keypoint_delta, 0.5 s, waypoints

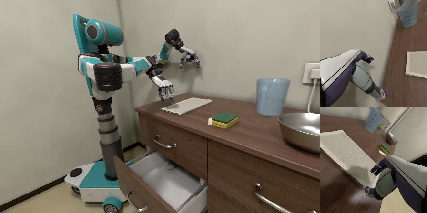R 20 220 823, 1 100 -1, 74 -2 -67, 46, tips 15 16 122, 24 77 123, 6 76 123, -9 31 78, -18 32 70. L 191 72 1061, 0 100 0, -100 0 7, 93, tips 15 10 122, 23 -103 119, 6 -105 123, -9 -31 78, -18 -32 70. Camera 1097, -2 30 95, 100 8 0

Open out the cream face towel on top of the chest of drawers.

R498522502509500492502497498t500502500i500499500m500501500r500501500l501500500 L500500500t500500500i499500500m500500500r500500501l500500501
